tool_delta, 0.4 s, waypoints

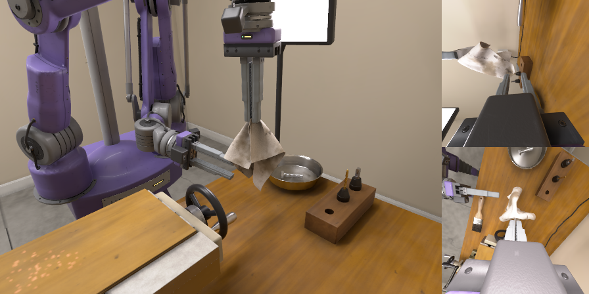R 46 158 453, 0 100 0, 88 0 -47, 2. L 0 307 529, 84 17 -51, -19 98 1, 25. Camera 420, -3 43 90, 100 6 0

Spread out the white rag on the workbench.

R500500500500500500501 L502502513
